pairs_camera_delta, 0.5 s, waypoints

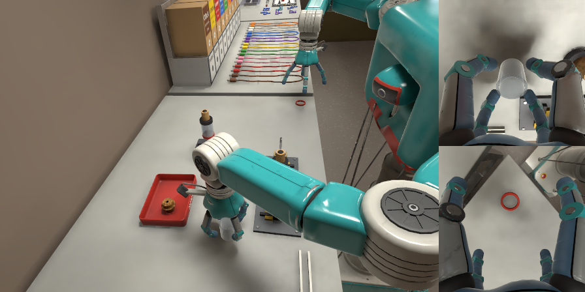R 319 -243 996, 10 77 62, -20 63 -75, 126, tips 0 -73 123, 72 0 123, 0 72 123, -72 0 123. L 17 184 611, 10 77 63, -53 -49 69, 52, tips 0 32 123, 33 0 124, 0 -32 123, -33 0 123. Base. Camera 564, -10 -77 -63

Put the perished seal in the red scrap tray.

R: position x=+0 y=+0 z=+0 | L: position x=-5 y=-101 z=-68 grip=+1 thumb thumb_x=+0 thumb_y=+0 thumb_z=+0 index index_x=+0 index_y=+0 index_z=+0 middle middle_x=+0 middle_y=+0 middle_z=+0 ring ring_x=+1 ring_y=+0 ring_z=+0 | base forward=+0 left=+0 turn_left=+0.0
